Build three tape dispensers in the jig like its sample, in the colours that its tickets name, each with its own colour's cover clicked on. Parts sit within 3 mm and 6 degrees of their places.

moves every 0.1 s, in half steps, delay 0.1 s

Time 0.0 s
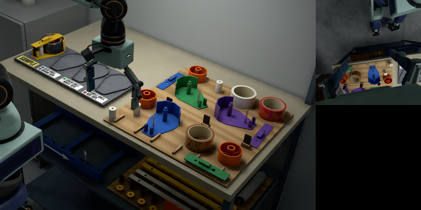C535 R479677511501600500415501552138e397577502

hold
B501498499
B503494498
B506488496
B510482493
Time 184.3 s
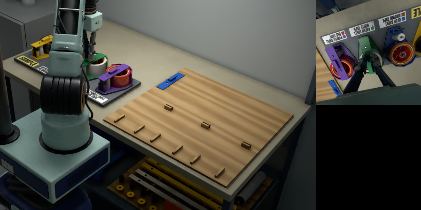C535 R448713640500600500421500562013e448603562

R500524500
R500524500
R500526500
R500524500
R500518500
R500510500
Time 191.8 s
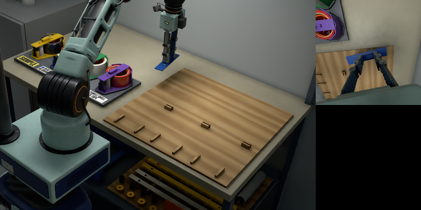C535 R524706639501600500543500590037e476617569

R429490514500440500500
R425496515501440502500
R427498514501440502500
R427498514501440502500
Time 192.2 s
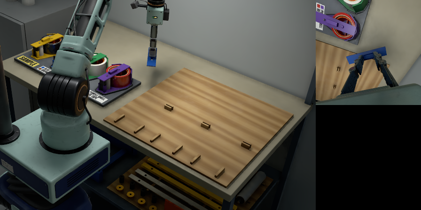C535 R508703642500600500498500600037e469612567

R427498514501438502500
R427498514500438500500
R427498512500440500500
R425498513501440502500
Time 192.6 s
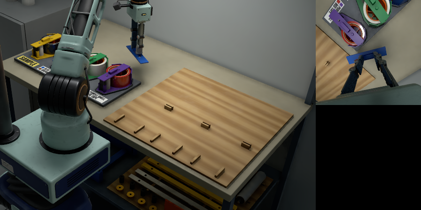C535 R492703646500600500453500588037e464609566

R427498514499440502500
R427498514500440500500
R425498515500440500500
R427498512501440502500
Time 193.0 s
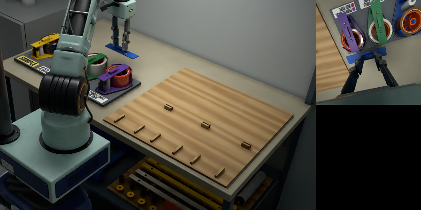C535 R476703649500600500419500558037e460608566

R429500514501440502500
R427500514501438502500
R425498515500438500500
R427498514500440500500
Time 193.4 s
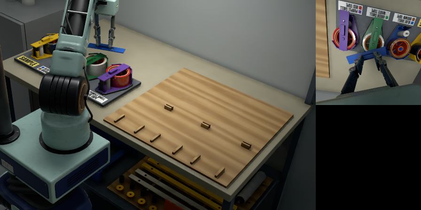C535 R460702652500600500401500516037e456609568

R429498512501440502500
R427498512501440502500
R427498514502442501500
R430498516502442501500
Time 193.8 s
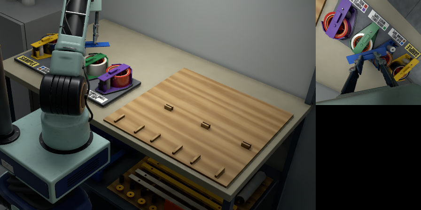C535 R444702655500600500405500470037e452611570

R435502512500444500500
R439508511500448500500
R441516512501452502500
R449524510501458502500
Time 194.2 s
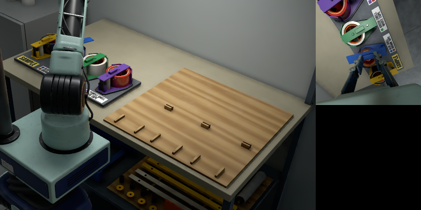C535 R430703658500600500425500434037e447616573

R466530505502472499500
R482528503502486499500
R494516500
R498506501
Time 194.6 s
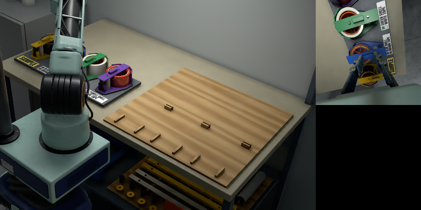C535 R423709659500600500438500421037e444620576

hold
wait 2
R500500500500498500500
hold
hold
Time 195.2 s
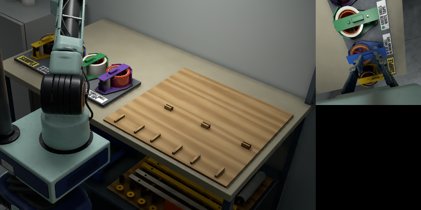C535 R423709659500600500438500421037e444620576

hold
R500504500
R501510502
R501512502
R499512502500498500500
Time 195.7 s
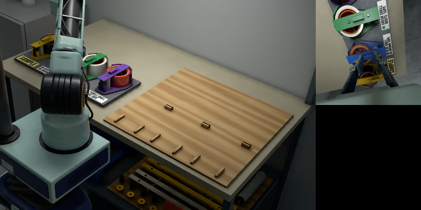C535 R423710659500600500439500421037e444621577

R498510501
R499514502
R500500500
hold
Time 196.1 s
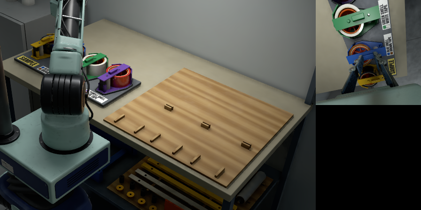C535 R423711660500600501439501421037e444621577

hold
hold
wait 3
R498496499500502500500
hold
